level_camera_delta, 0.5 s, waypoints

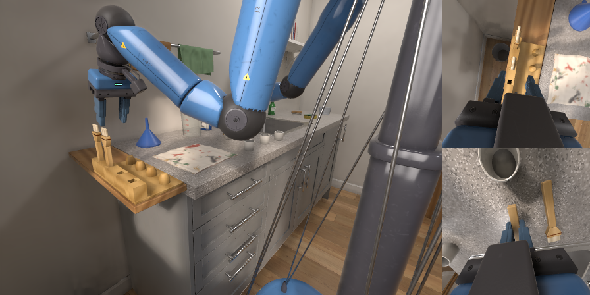R 114 255 1138, 0 100 0, -74 0 67, 15. L -290 97 549, -31 91 28, 67 0 74, 45. Base. Camera 1199, 0 31 95, 100 -1 0

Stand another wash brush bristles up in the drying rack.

R487458474486523505485 L520497516 B500500500
